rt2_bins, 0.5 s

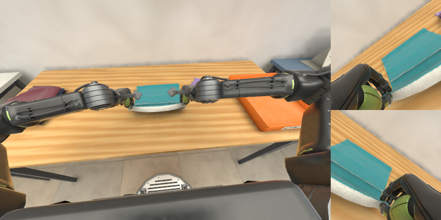R 451 -126 118, 8 8 -99, 100 -3 8, 2, tips 17 43 122, 22 59 125, 4 60 124, -12 56 122, -28 58 109. L 455 128 119, 9 -8 -99, -100 3 -9, 1, tips 16 -41 122, 20 -57 125, 4 -57 125, -13 -53 122, -28 -54 109. Base. Head -5 52. Camera 97 -7 526, 61 -5 -79, -9 -100 0

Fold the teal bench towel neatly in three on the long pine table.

0 181 125 148 128 124 128 255 128 128 128 128 128 128 128 128 128 128 128 128 128 128 128 179 127 149 128 124 130 255 128 128 128 128 128 128 128 128 128 128 128 128 128 128 128 128 128 128 128 128
